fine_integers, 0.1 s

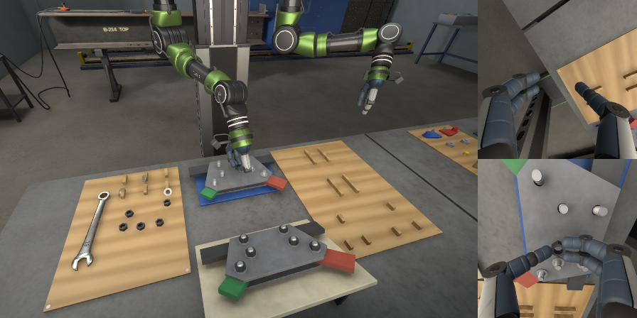R 456 -75 55, 0 0 -100, -99 -16 0, 12, tips 0 -15 128, 12 14 130, -12 14 130. L 349 452 164, -1 0 -100, 83 -56 0, 55, tips 0 37 146, 12 -35 146, -12 -36 146. Base. Camera 969 -243 537, -74 24 -63, 28 96 4
45635,-7511,5539,23886,-20398,-48,1242,0,-1535,12836,1151,1437,12992,-1151,1398,13002,34882,45200,16397,-27773,-14645,97,5504,0,3657,14565,1151,-3497,14619,-1151,-3618,14643,0,0,0

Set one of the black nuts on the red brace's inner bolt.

45711,-6505,6785,22109,-22300,-52,903,0,-1325,12742,1152,1372,12937,-1152,1296,12956,34873,45202,16389,-27769,-14643,77,5548,0,3652,14570,1151,-3527,14623,-1151,-3626,14638,10,10,2
